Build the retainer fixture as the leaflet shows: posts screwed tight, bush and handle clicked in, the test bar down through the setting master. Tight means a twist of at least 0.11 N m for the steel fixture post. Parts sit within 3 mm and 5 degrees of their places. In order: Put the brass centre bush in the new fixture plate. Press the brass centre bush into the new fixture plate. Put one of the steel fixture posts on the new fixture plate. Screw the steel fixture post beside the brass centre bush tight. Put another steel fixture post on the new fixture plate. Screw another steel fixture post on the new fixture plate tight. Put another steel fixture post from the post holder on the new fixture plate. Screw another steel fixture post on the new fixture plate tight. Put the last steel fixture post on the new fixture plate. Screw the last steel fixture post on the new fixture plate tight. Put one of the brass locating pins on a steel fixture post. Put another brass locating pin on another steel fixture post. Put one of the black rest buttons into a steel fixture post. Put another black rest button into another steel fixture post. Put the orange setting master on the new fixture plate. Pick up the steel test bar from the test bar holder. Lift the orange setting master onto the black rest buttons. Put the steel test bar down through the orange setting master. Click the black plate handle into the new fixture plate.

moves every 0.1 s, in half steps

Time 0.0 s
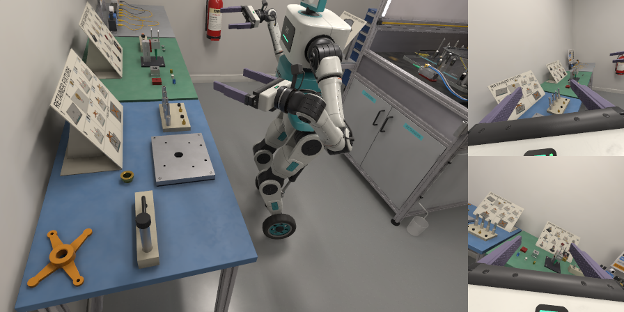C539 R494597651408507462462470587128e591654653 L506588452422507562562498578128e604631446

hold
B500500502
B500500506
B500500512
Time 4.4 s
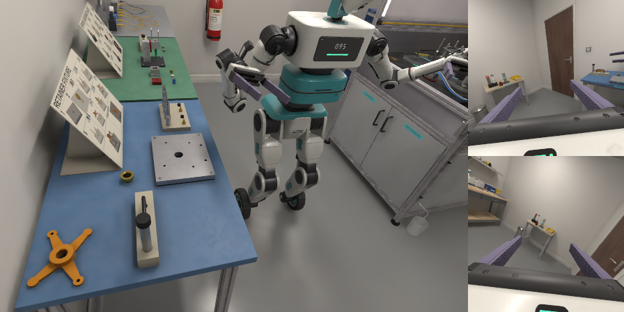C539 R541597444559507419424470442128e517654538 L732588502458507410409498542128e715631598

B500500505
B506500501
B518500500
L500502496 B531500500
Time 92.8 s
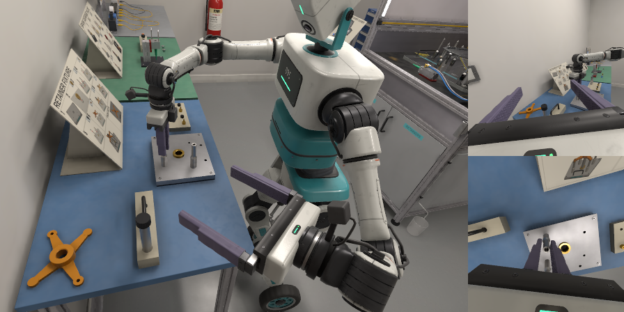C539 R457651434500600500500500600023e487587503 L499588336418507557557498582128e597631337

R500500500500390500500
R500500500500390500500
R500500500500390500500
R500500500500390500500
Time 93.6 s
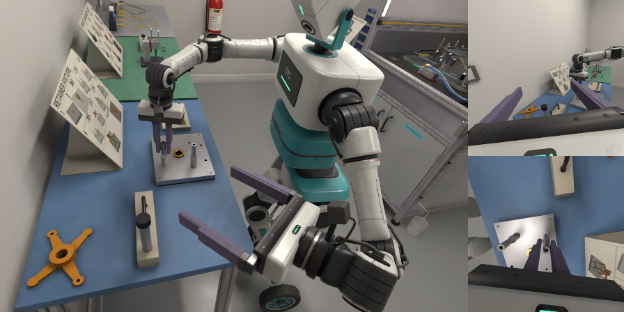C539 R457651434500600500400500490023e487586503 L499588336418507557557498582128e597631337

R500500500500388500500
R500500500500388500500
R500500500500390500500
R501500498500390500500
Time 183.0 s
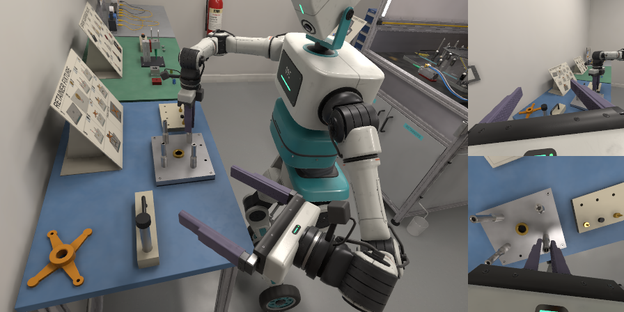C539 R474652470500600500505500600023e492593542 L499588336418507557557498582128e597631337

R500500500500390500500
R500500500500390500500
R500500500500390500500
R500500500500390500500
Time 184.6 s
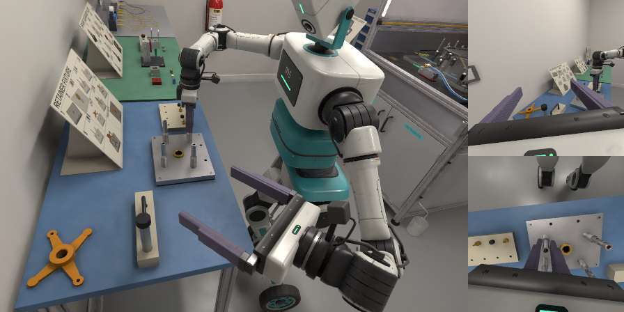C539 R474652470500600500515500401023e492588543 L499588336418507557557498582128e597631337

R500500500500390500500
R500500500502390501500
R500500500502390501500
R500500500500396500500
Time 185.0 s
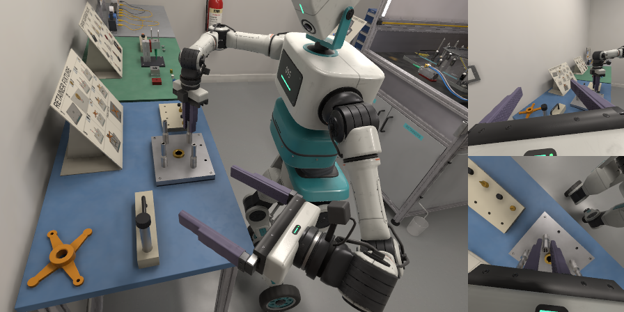C539 R474652470500600500583500444023e492588543 L499588336418507557557498582128e597631337

R500500500500436500500
R499500502500478500500
hold
hold
R500500500500500500478
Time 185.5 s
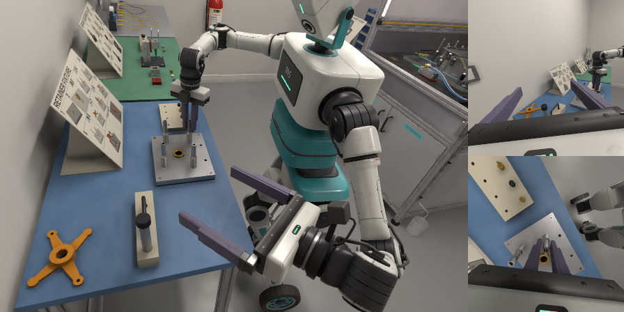C539 R474652470500600500592500461023e492588543 L499588336418507557557498582128e597631337

R500500500500508500500
R500500500500548500500
R500500500500588500500
R500500500500606500500
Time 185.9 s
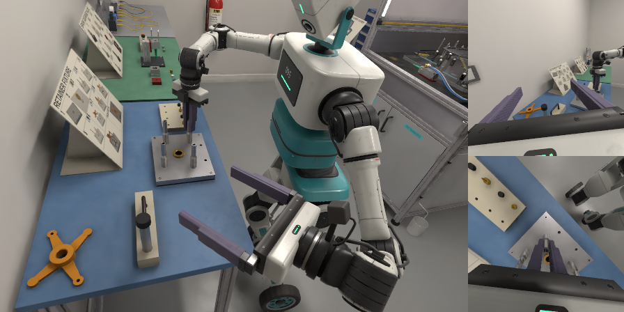C539 R474652470500600500574500432016e492588543 L499588336418507557557498582128e597631337

R500500500500610500500e499500497
R500500500500612500500
R500500500500612500500
R500500500500610500500
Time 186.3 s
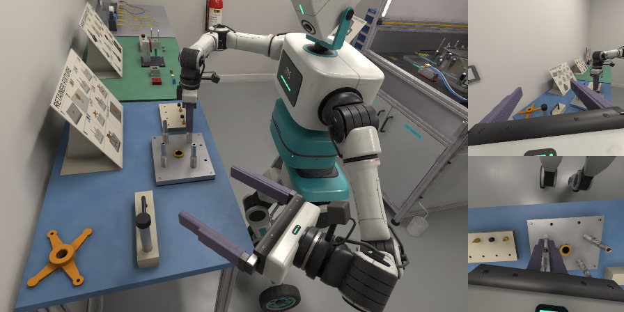C539 R474652470500600500499500400016e492589543 L499588336418507557557498582128e597631337

R500500500500610500500
R500500500500610500500
R500500500500610500500
R500500500500612500500e500500500
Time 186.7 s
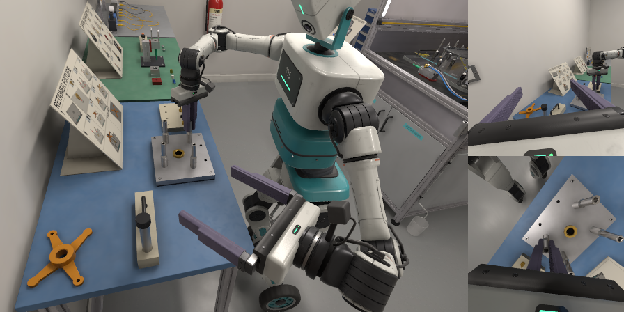C539 R474652470500600500425500433016e492590543 L499588336418507557557498582128e597631337

R500500500500612500500
R500500500500610500500
R500500500500610500500
R500500500500610500500
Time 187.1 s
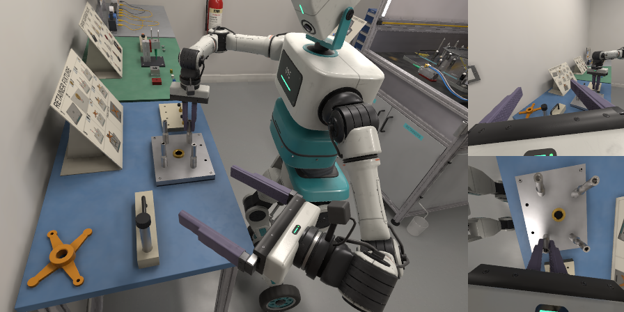C539 R474652470500600500401500511016e492591542 L499588336418507557557498582128e597631337

R500500500500610500500
R500500500500610500500
R500500500500612500500
R500500500500612500500
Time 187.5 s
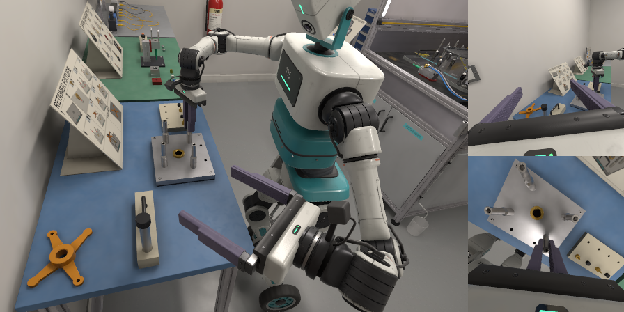C539 R474652470500600500442500581016e492592542 L499588336418507557557498582128e597631337

R500500500500610500500
R500500500500610500500
R500500500500610500500e500500500
R500500500500610500500
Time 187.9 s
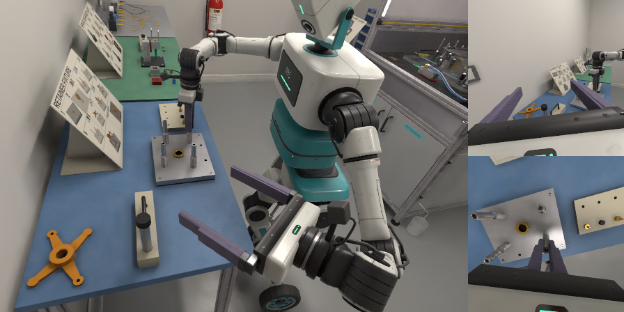C539 R474652470500600500521500598016e492593542 L499588336418507557557498582128e597631337

R500500500500610500500
R500500500500610500500
R500500500500612500500
R500500500500612500500
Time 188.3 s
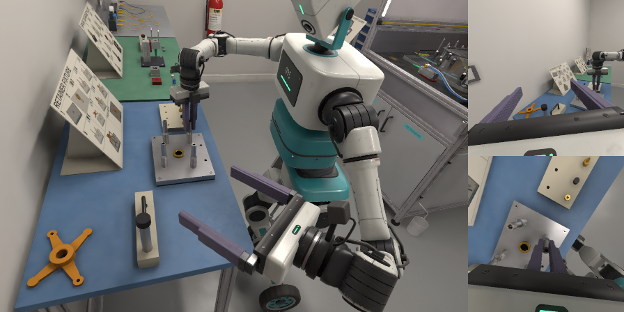C539 R474652470500600500587500550016e493595542 L499588336418507557557498582128e597631337

R500500500500602500500
R500500500500564500500
hold
hold
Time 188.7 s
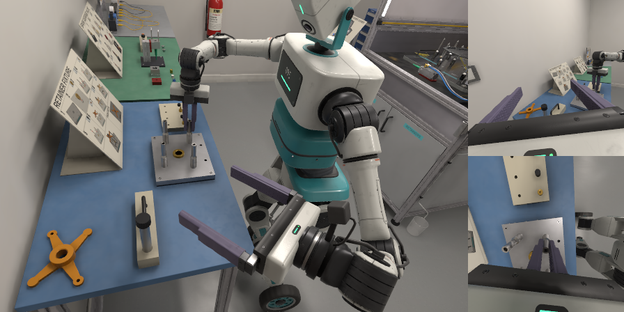C539 R474652470500600500600500503016e493596542 L499588336418507557557498582128e597631337

R500500500500500500500
R500500500500500500510
R500500500500500500507
R500500500500494500500
R500500500500454500500
R500500500500412500500
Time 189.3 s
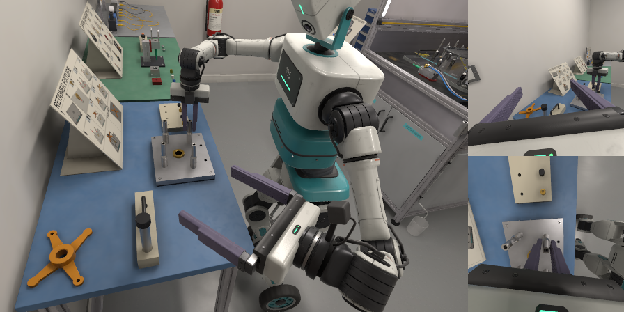C539 R474652470500600500599500517023e493596542 L499588336418507557557498582128e597631337

R500500500500394500500
R500500500500390500500
R500500500500390500500
R500500500500390500500
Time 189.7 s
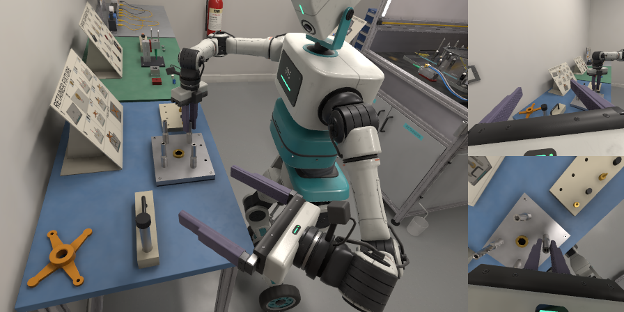C539 R474652470500600500555500583023e492595542 L499588336418507557557498582128e597631337

R500500500499390502500
R500500500499390502500
R500500500500388500500
R500500500500388500500e498488499
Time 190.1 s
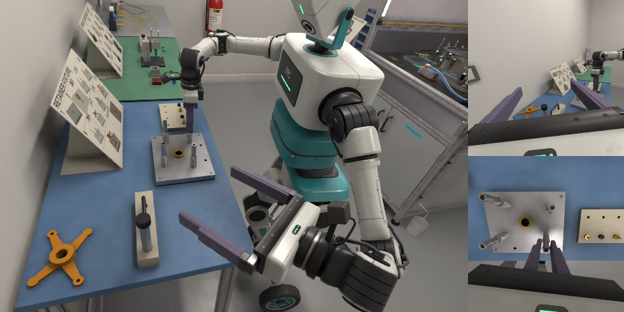C539 R474652470500600500475500597023e492593542 L499588336418507557557498582128e597631337

R500500500500390500500
R500500500500390500500
R500500500500390500500
R500500500500390500500
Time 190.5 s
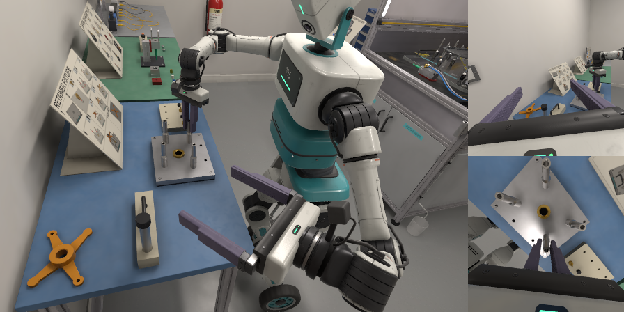C539 R474652470500600500411500546023e492591543 L499588336418507557557498582128e597631337

R500500500500390500500
R500500500500390500500
R500500500500390500500
R500500500500390500500
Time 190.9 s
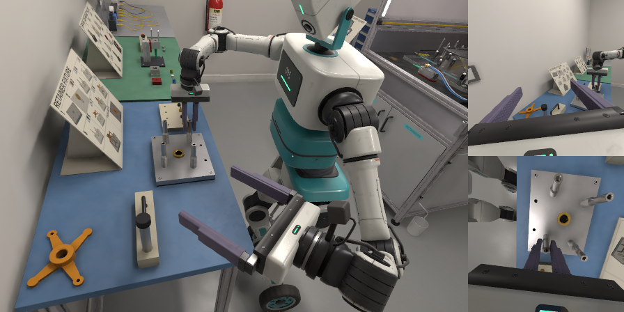C539 R474652470500600500406500465023e492590543 L499588336418507557557498582128e597631337

R500500500500390500500
R500500500500388500500
R500500500500388500500
R500500500502390501500
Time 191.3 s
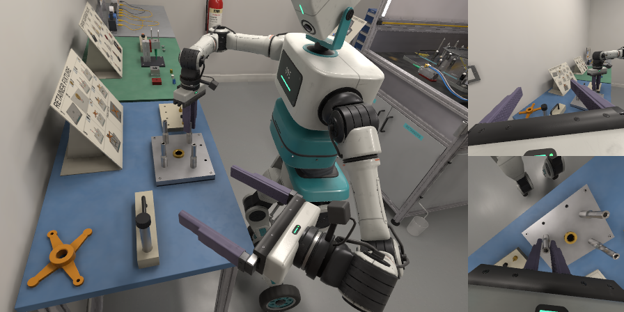C539 R474652470500600500463500407023e492590543 L499588336418507557557498582128e597631337

R500500500502390501500e499488502
R500500500500390500500
R500500500500390500500
R500500500500390500500
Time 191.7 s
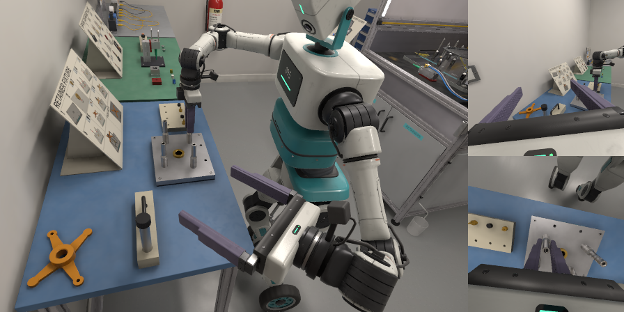C539 R474652470500600500544500410023e492588543 L499588336418507557557498582128e597631337

R500500500502390501500
R500500500502398501500
R500500500500436500500
R500500500500476500500
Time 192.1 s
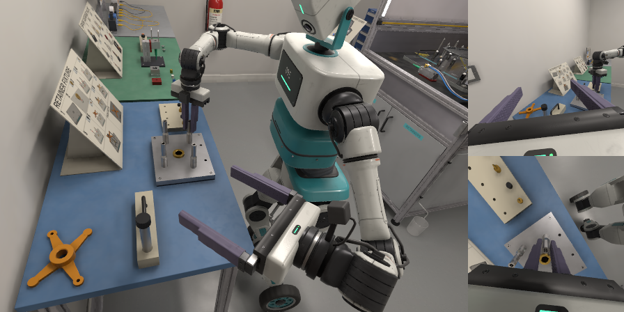C539 R474652470500600500591500459023e492587543 L499588336418507557557498582128e597631337

hold
hold
R500500500500502500478
R500500500500510500500
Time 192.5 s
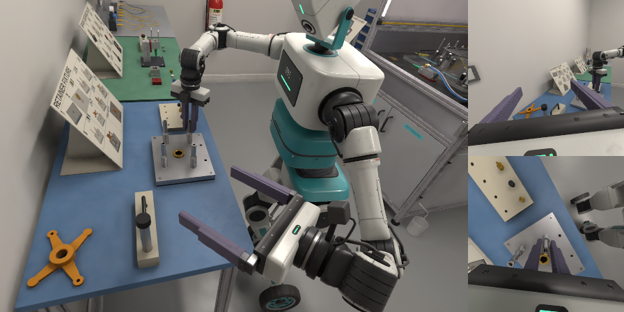C539 R474652470500600500592500460023e492587543 L499588336418507557557498582128e597631337

R500500500500548500500
R500500500500588500500
R500500500500606500500
R500500500500610500500
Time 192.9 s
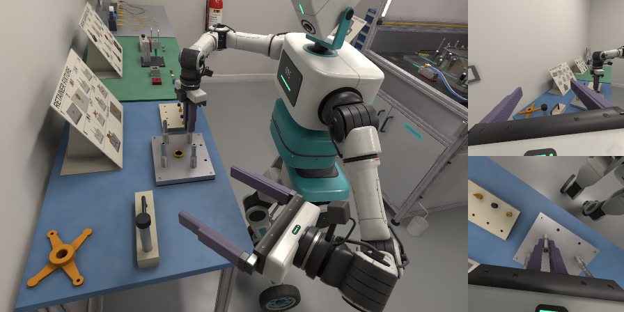C539 R474652470500600500557500418016e492588543 L499588336418507557557498582128e597631337

R500500500500610500500
R500500500500610500500e499498497
R500500500500610500500
R500500500500612500500
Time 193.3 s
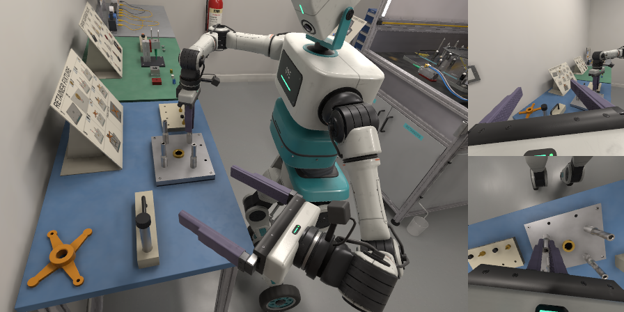C539 R474652470500600500478500402016e492588543 L499588336418507557557498582128e597631337

R500500500500612500500
R500500500499610502500
R500500500499610502500
R500500500500610500500
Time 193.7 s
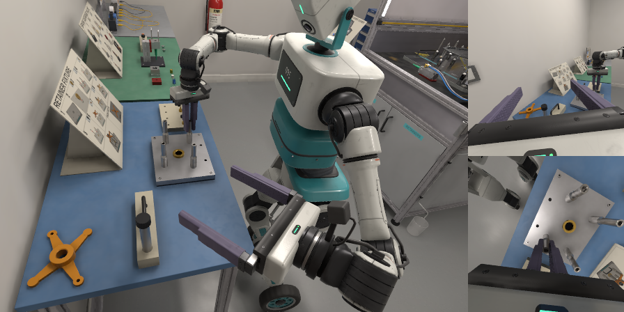C539 R474652470500600500413500451016e492590543 L499588336418507557557498582128e597631337

R500500500500610500500
R500500500499610502500
R500500500499612502500
R500500500500612500500
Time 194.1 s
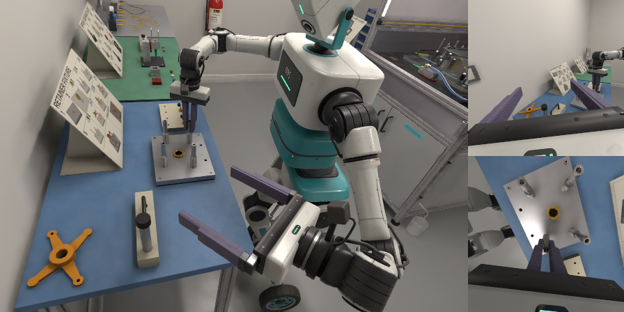C539 R474652470500600500405500532016e492591542 L499588336418507557557498582128e597631337

R500500500500610500500e500500500
R500500500500610500500
R500500500500610500500
R500500500500610500500
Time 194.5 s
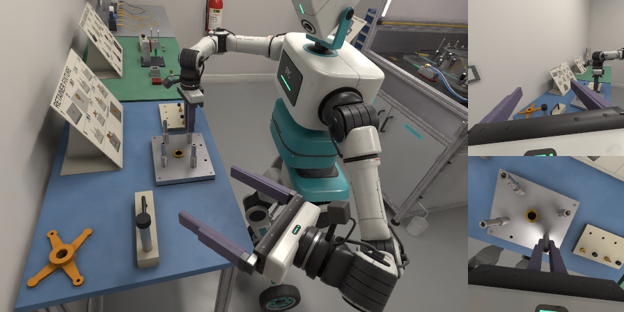C539 R474652470500600500460500592016e492592542 L499588336418507557557498582128e597631337

R500500500500610500500
R500500500500612500500
R500500500500612500500
R500500500500610500500
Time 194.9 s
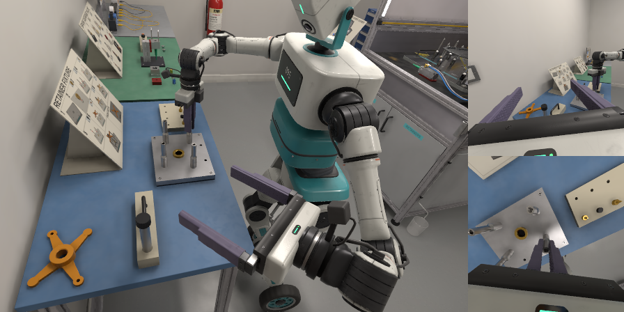C539 R474652470500600500542500591016e492594542 L499588336418507557557498582128e597631337

R500500500500610500500
R500500500500610500500
R500500500500610500500
R500500500500604500500
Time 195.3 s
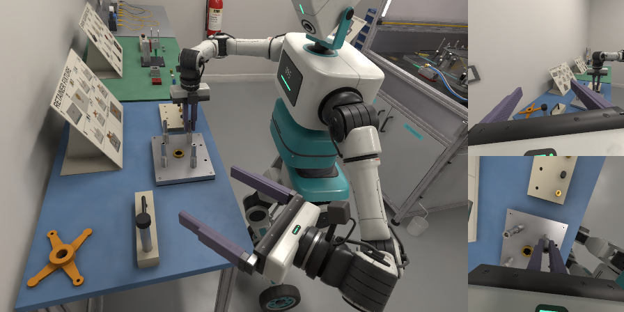C539 R474652470500600500595500530016e493596542 L499588336418507557557498582128e597631337

R500500500500564500500e499500497
R500500500500522500500
hold
hold
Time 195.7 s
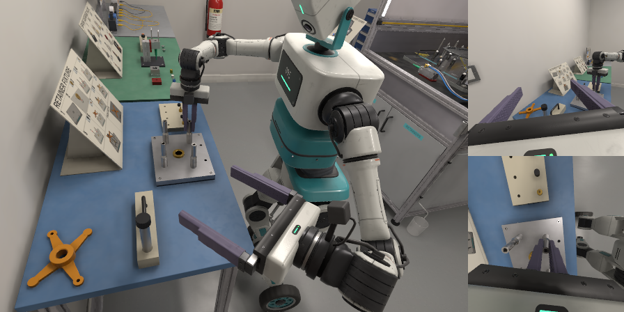C539 R474652470500600500600500502016e493596542 L499588336418507557557498582128e597631337

R500500500500500500510
R500500500500494500507
R500500500500456500500
R500500500500414500500
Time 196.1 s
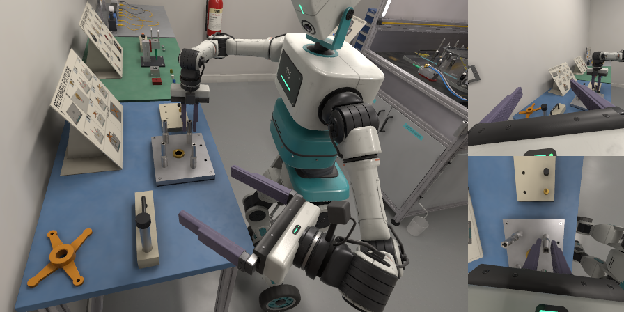C539 R474652470500600500597500524024e493596542 L499588336418507557557498582128e597631337

R500500500500396500500
R500500500500394500500
R500500500500394500500
R500500500500392500500
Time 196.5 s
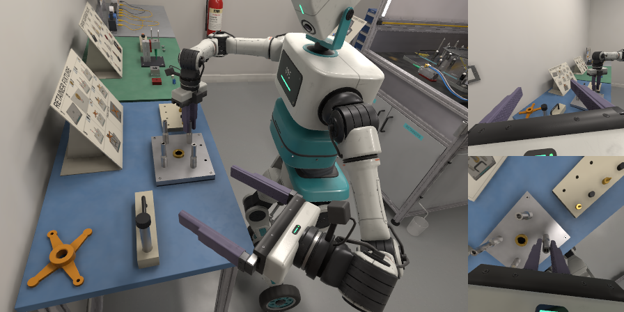C539 R474652470500600500550500587023e492595542 L499588336418507557557498582128e597631337

R500500500500392500500
R500500500499394502500
R500500500499394502500
R500500500500392500500
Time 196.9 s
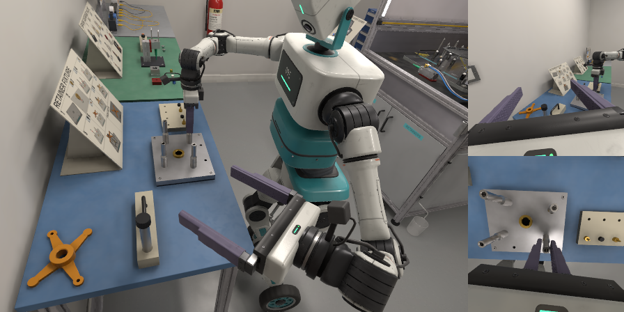C539 R474652470500600500471500596023e492593542 L499588336418507557557498582128e597631337

R500500500500392500500
R500500500500394500500e499488502
R500500500500394500500
R500500500500394500500
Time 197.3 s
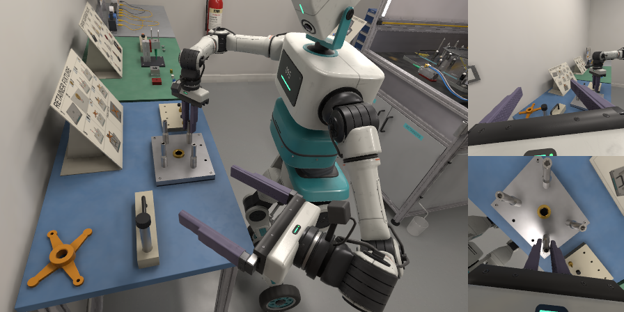C539 R474652470500600500411500545023e492591543 L499588336418507557557498582128e597631337

R500502500500394500500
R500500500500392500500
R500498500500392500500
R500500500500394500500
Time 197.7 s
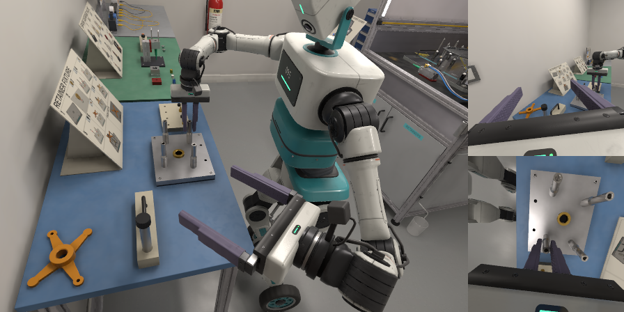C539 R474652470500600500406500467023e492590543 L499588336418507557557498582128e597631337

R500500500500394500500
R500500500500392500500
R500500500500392500500
R500500500502394501500
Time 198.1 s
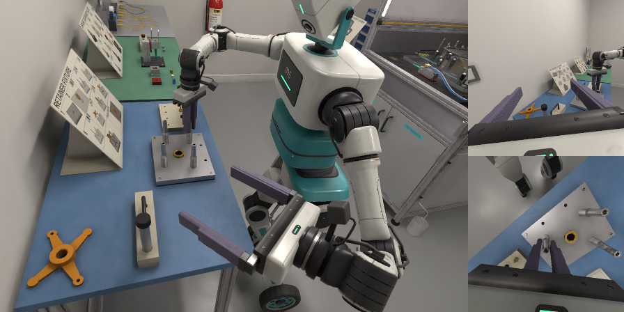C539 R474652470500600500459500409023e492590543 L499588336418507557557498582128e597631337

R500500500502394501500
R500500500500392500500
R500500500500392500500
R500500500500394500500
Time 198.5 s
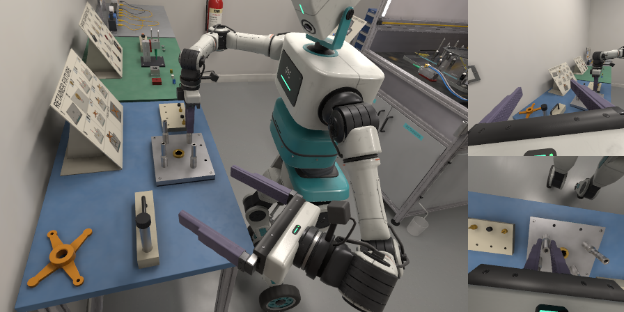C539 R474652470500600500538500408023e492589543 L499588336418507557557498582128e597631337

R500500500500394500500
R500500500502400501500
R500500500502438501500
R500500500500478500500
